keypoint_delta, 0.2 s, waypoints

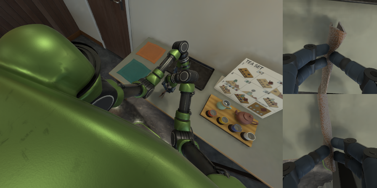R 195 658 342, 0 100 0, 79 0 -62, 1, tips 0 -9 143, 12 10 145, -12 10 145. L 299 658 478, 0 100 0, 79 0 -61, 0, tips 0 8 142, 12 -8 144, -12 -10 144. Base. Head 37 65. Camera 807, 0 91 42, 100 0 0

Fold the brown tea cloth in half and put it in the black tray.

R500500500503500497496500502t500510495i500490496m500493498 L500500500t500491496i500507497m500507497 B500500500
